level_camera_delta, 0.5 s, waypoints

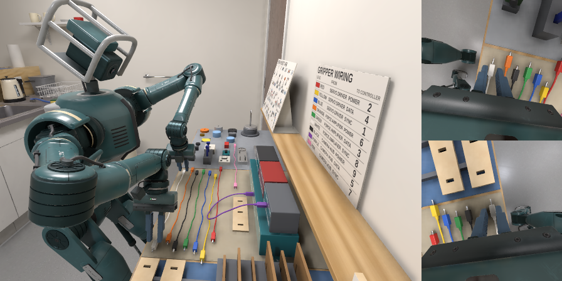R -157 476 512, -3 92 -39, -100 0 9, 18. L -122 476 912, 3 94 34, 100 -1 -9, 18. Base. Camera 506, 0 36 93, 100 1 0

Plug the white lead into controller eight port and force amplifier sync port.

R500518500500500500500 L500518501500500500500 B500500500
